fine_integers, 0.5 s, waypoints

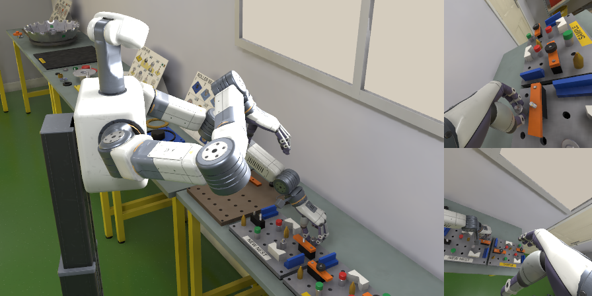R 461 -150 454, 0 0 -100, 100 0 0, 96, tips 15 -12 123, 21 106 124, 4 106 125, -13 107 122, -28 104 102. L 673 -32 29, 4 -3 -100, -78 62 -5, 14, tips 15 -33 124, 23 -63 125, 6 -62 125, -10 -43 56, -22 -42 51. Base. Camera 133 -1459 1126, 14 88 -44, 99 -16 -1
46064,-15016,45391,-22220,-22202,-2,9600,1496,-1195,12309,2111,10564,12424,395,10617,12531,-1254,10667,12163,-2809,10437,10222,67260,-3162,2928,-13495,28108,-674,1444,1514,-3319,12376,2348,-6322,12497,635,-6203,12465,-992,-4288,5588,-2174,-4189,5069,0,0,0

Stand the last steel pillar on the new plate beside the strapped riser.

46050,-14998,45398,-22228,-22200,-3,9600,1493,-1193,12310,2112,10562,12425,394,10616,12531,-1256,10666,12164,-2810,10436,10223,67244,-3144,2352,-13492,28099,-677,6,1554,-4522,11982,2257,-5742,12320,614,-5622,12244,-1005,-4312,5577,-2134,-4190,5059,1,-8,2
